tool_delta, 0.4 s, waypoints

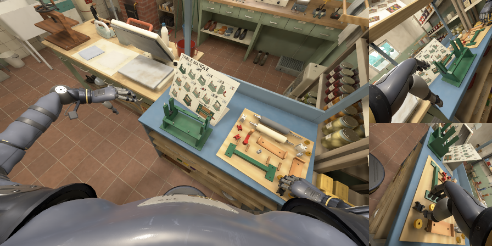R 471 677 54, 10 98 18, -70 -6 71, 37, tips 15 21 125, 21 73 125, 4 73 126, -12 73 122, -28 75 110. L -282 495 398, 41 90 15, -84 44 -33, 96, tips 15 12 123, 21 -106 124, 4 -106 125, -13 -107 122, -28 -104 102. Base. Camera 747, 0 85 52, 100 0 0

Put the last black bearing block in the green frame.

R501495498500500500499t500500500m500500500r500500500l500500500 L499499500 B500500500
